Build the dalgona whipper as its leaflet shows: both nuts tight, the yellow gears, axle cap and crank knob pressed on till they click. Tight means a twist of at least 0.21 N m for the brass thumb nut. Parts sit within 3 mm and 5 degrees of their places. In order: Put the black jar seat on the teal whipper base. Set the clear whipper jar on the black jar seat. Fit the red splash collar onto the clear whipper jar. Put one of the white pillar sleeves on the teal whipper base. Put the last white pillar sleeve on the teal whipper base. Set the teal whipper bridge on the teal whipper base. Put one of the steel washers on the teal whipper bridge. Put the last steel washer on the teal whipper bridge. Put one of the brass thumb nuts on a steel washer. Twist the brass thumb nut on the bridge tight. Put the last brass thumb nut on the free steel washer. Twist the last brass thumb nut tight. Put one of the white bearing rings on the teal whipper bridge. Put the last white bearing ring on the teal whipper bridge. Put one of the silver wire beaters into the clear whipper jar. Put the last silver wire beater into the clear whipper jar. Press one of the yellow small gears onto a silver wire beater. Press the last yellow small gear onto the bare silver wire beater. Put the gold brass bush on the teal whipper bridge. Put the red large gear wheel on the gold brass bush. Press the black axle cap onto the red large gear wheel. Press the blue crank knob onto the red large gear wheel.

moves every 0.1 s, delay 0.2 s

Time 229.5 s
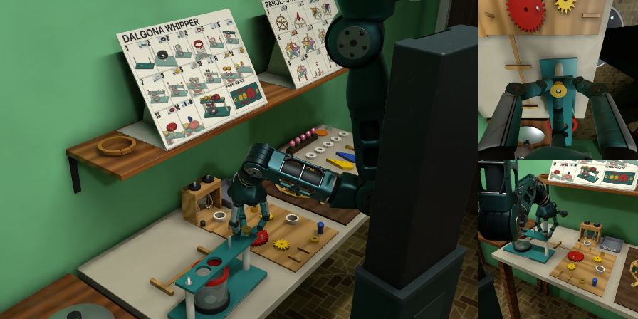C527 R504685525500600499537500407023t500481652i516509653m481511653e575637491

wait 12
R501500500500502500500
R501500500500510500500
R500500501500519500500
R500500500500523500500
R500500500500523500500
R500500501500523499500
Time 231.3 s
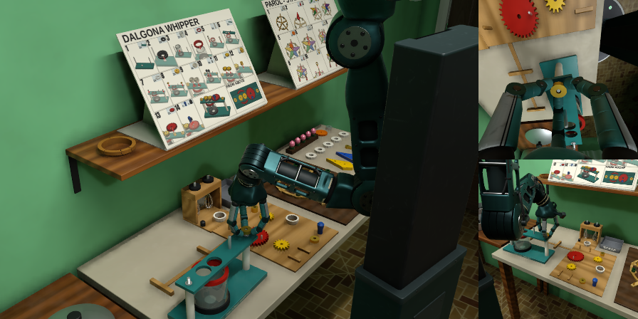C527 R505685524499600499514500401023t500481652i516509653m481511653e571638493

R500500501500521499500
R500500501500513500500t500505499i494496497m508496497
Rt500505498i493496496m508495496
Rt500506498i492495496m509495496
hold
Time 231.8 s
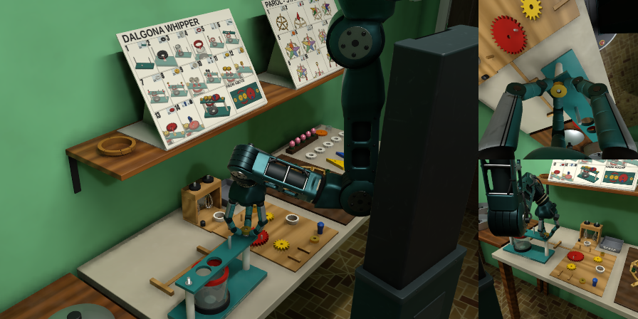C527 R505685524499600500485499401023t500482652i516510653m482511653e567639494

Rt500504498i494497497m506496497
Rt500501499i498499499m502499499
Rt500499500i501500500m499500500
Rt500498500i501501500m499501500
R500500500t500498500i502501500m498501500
Rt500497500i502501500m498501500
Ri502501500m498501500
Rt500497500i502501500m499500500
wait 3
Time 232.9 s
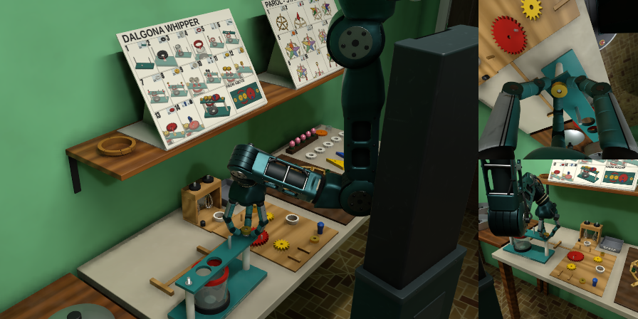C527 R505685525499600500485499401032t500476652i521512653m479512653e566639494

Rm501500500
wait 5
R500500500500498500500
R500500500500490500500
R500500500500481500500
R501500500500477500500
R501500500500477500500
R500500500500477500500
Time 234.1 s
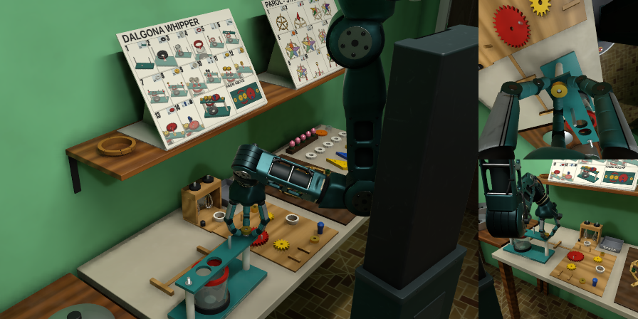C527 R505685525500600499509499400032t500476652i521512653m479512653e570638493

R500500500500479501500
R500500500500488501500
R500500500500496500500
hold
hold
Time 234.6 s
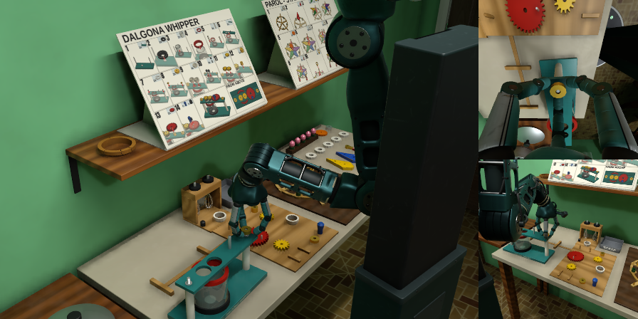C527 R505685525500600499537499407032t500476652i521512653m479512653e575637491

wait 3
Rt500502501i497498500m504498500
Rt500504501i495497500m505497500
Rt500505500m505497500
Rt500506499i495497499m501500499
Rt500506500i499499500
